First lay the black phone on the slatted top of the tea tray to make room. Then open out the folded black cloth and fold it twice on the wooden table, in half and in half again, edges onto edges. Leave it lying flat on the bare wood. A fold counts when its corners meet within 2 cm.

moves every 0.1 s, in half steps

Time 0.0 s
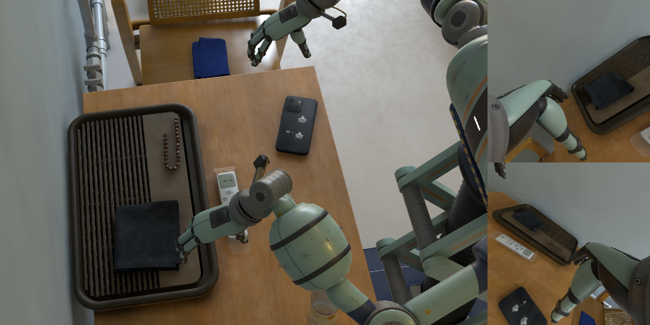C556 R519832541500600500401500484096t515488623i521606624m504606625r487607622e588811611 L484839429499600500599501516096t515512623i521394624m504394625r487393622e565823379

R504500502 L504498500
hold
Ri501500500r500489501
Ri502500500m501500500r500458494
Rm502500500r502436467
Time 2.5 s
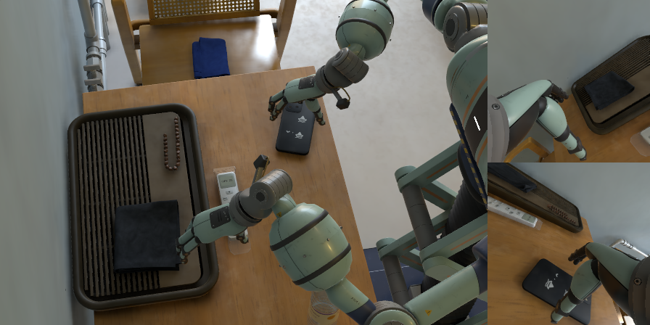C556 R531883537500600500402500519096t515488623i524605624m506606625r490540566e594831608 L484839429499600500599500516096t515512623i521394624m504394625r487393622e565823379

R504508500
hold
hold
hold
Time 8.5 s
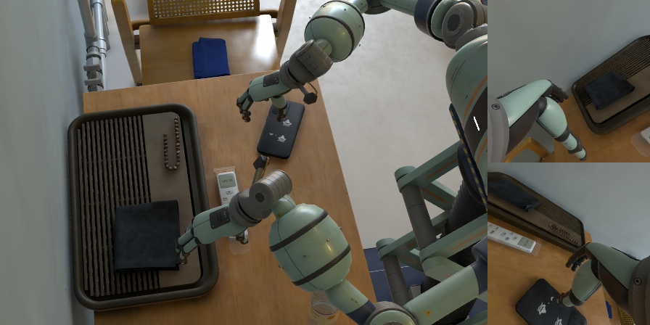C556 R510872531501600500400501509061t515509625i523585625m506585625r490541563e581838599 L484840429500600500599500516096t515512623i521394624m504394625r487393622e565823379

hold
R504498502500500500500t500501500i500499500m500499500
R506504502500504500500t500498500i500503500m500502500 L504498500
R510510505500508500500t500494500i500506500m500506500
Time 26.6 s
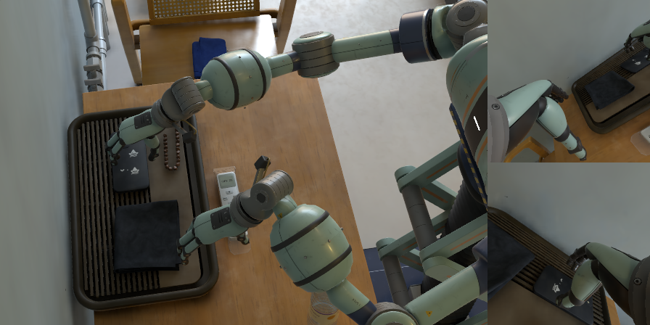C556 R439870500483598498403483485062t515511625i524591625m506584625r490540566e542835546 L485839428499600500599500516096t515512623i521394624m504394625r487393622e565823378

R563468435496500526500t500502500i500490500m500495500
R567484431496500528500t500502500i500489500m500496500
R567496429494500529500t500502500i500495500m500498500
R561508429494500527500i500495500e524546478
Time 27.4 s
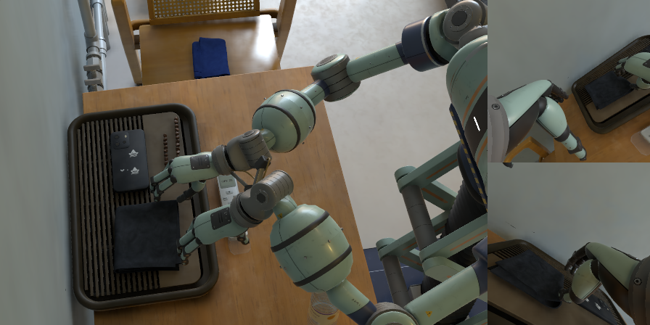C556 R459870474451587493414450487041t515520625i524576625m506575625r490540565e555855546 L485839428499600500599500516096t515512623i521394624m504394625r487393622e565823378

hold
R502498500m500502500
hold
R502500500
R502508502
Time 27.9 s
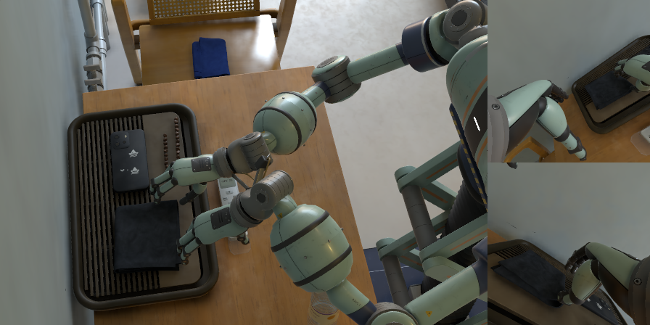C556 R459871474451587493414450487047t515516625i524577625m506578625r490540566e556856546 L485839428499600500599501516096t515512623i521394624m504394625r487393622e565823378

R500518502
R494526504
R492530505
R488524503
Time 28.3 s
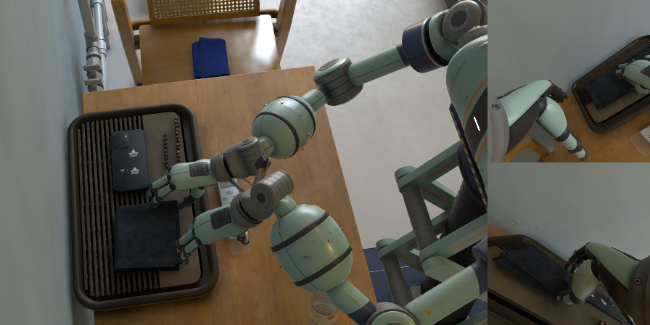C556 R457877475451587493414450487047t515516625i524577625m506578625r490540566e557857545 L485839428499600500599501516096t515512623i521394624m504394625r487393622e565823378

R484516499
R478506498498498502500
R476502496
R476498496500500500500
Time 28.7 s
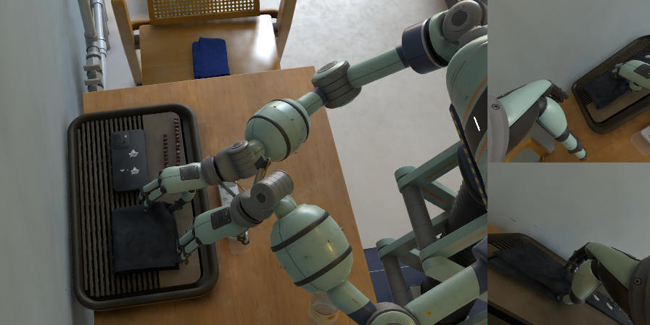C556 R451879474450586492415450487047t515516625i524577625m506578625r490540566e555856542 L485839428499600500599501516096t515512623i521394624m504394625r487393622e565823378

R476498496
R476498496
R478498496
R482496497
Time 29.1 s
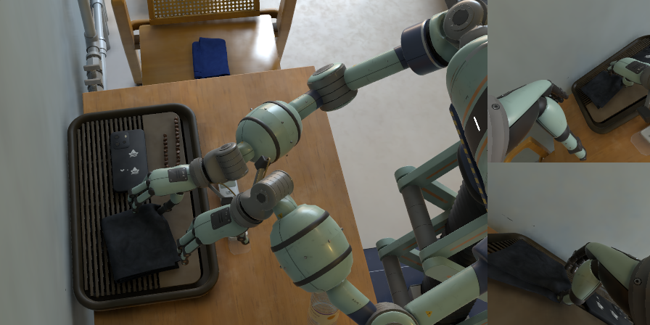C556 R446879473451587492414450487047t515516625i524577625m506578625r490540566e553853538 L485839428499600500599501516096t515512623i521394624m504394625r487393622e565823378

R486498499
hold
hold
hold
hold
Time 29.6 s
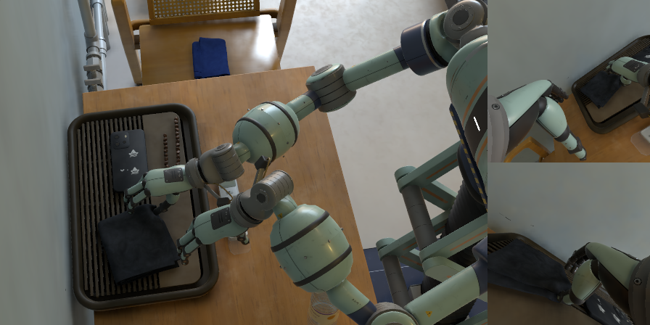C556 R444879473451587492414450487047t515516625i524577625m506578625r490540566e552852537 L485839428499600500599501516096t515512623i521394624m504394625r487393622e565823378

R510496501
R516496503e496492496
R522496504
R527494506
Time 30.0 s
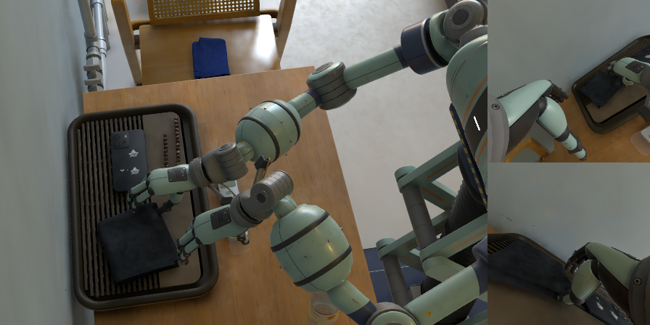C556 R447878473450586492415450487047t515516625i524577625m506578625r490540566e553853539 L484839428499600500599501516096t515512623i521394624m504394625r487393622e565823378

R525496506
R518498505
R510498501
hold
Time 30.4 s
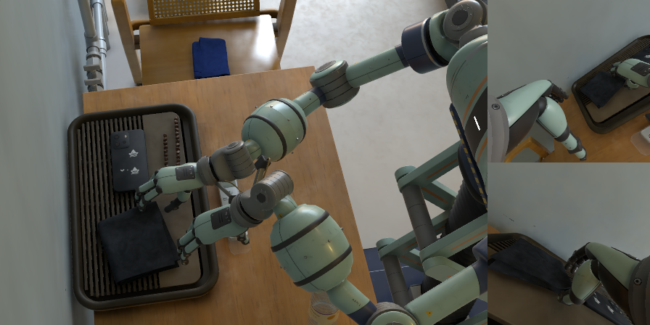C556 R450878474450586492415450487047t515516625i524577625m506578625r490540566e554855541 L485839428499600500599500516096t515512623i521394624m504394625r487393622e565823378

R504496500
hold
R504498502
R502500504500492504500
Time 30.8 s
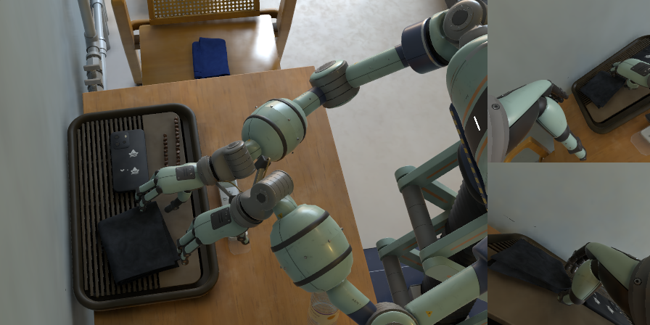C556 R450878474450586492415450487047t515516625i524577625m506578625r490540566e554855541 L485839428499600500599501516096t515512623i521394624m504394625r487393622e565823378

R502500506499484508500
R503500510497476510500
R503502510497472512500
R501502510495474512500
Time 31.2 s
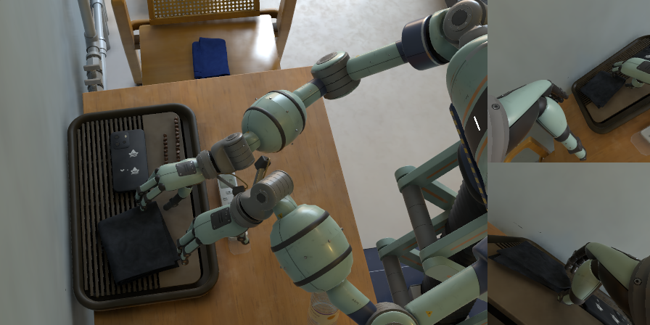C556 R450878475446582483422443474047t515516625i524577625m506578625r490540566e555854549 L485839428499600500599501516096t515512623i521394624m504394625r487393622e565823378

R498502506495478510500
R492500501498486506500
R488498495
R485498493500498502500
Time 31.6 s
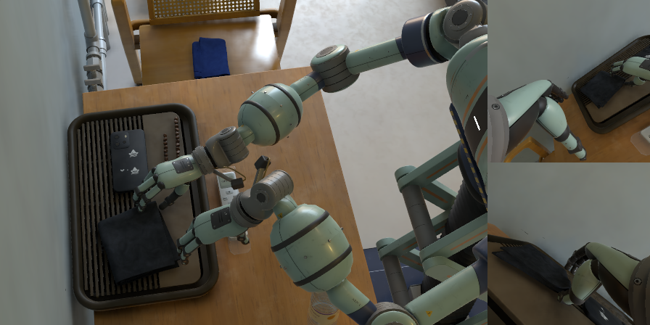C556 R447879475444579475428439467047t515516625i524577625m506578625r490540566e555853551 L485839428499600500599501516096t515512623i521394624m504394625r487393622e565823378

R487498491
R489496493
R492498495
hold
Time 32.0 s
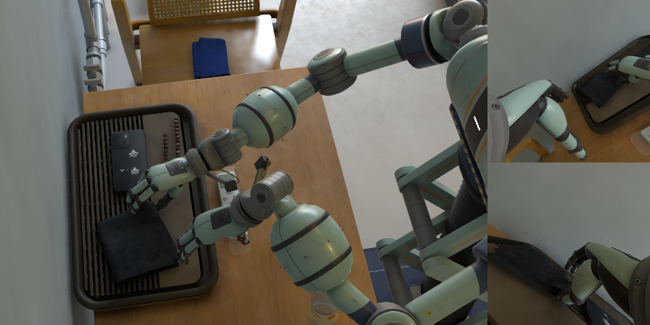C556 R444879474444579475429438467047t515516625i524577625m506578625r490540566e553851548 L485839428499600500599501516096t515512623i521394624m504394625r487393622e565823378

R502498498
hold
hold
R504494502
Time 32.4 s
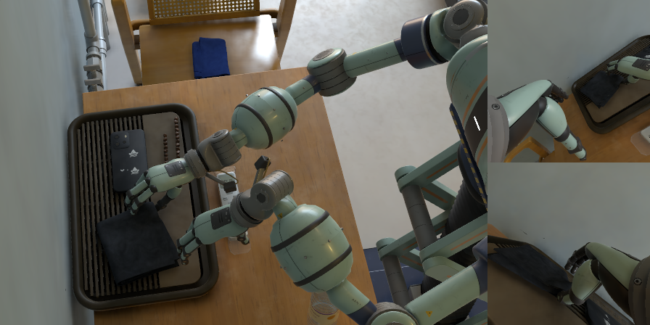C556 R444879473444579475429438467047t515516625i524577625m506578625r490540566e553851547 L485839428499600500599501516096t515512623i521394624m504394625r487393622e565823378

R504490500498500498500
R504488500
R504490500
R504494502
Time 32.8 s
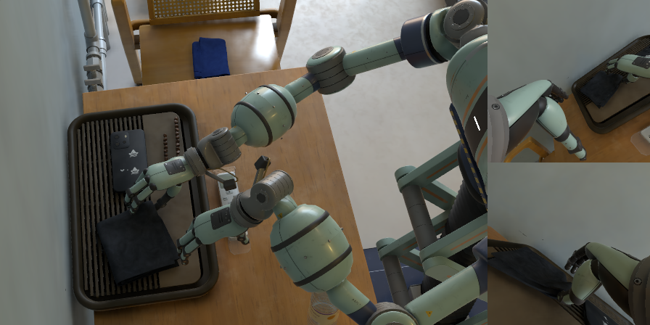C556 R444877473444579474428439467047t515516625i524577625m506578625r490540566e552850548 L485839428499600500599501516096t515512623i521394624m504394625r487393622e565823378

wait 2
R504498500
hold
R508500501
R514500505
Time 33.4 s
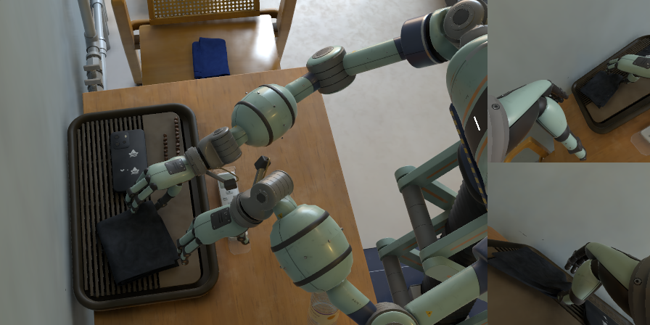C556 R444877474444579474428439467047t515516625i524577625m506578625r490540566e552850548 L485839428499600500599500516096t515512623i521394624m504394625r487393622e565823378

R519500509
R521500509
R519502507
R514502505
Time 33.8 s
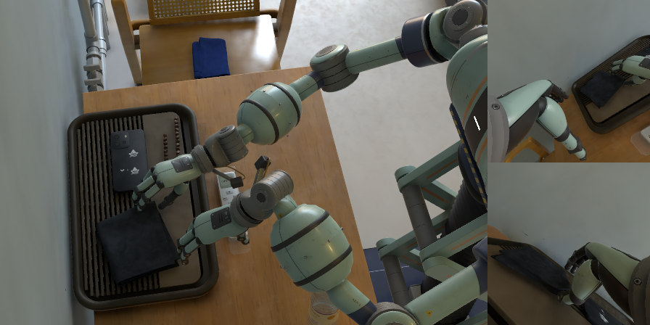C556 R448878475444579474428439467047t515516625i524577625m506578625r490540566e555852551 L485839428499600500599501516096t515512623i521394624m504394625r487393622e565823378

R510498503
R506498502
hold
hold
R498498498
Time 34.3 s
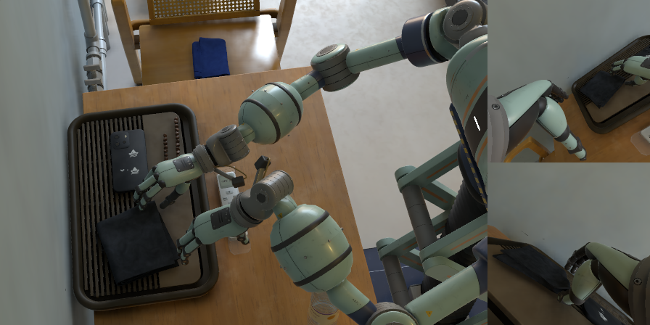C556 R448878475444579474428439467047t515516625i524577625m506578625r490540566e555853552 L485839428499600500599501516096t515512623i521394624m504394625r487393622e565823378

R494496496
R490496495
R488496495500498502500
R487498493
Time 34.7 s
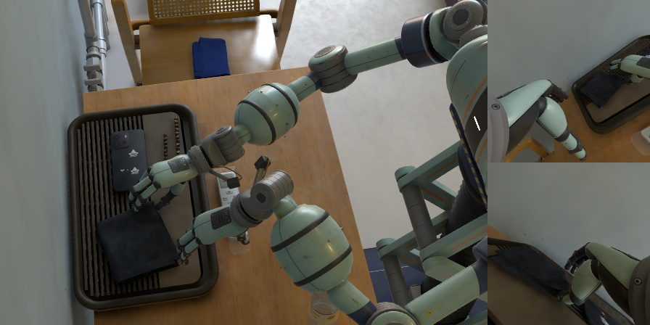C556 R445877474444579474429438467047t515516625i524577625m506578625r490540566e553851550 L485839428499600500599501516096t515512623i521394624m504394625r487393622e565823378

R487498493
R489496493
R494496494
hold
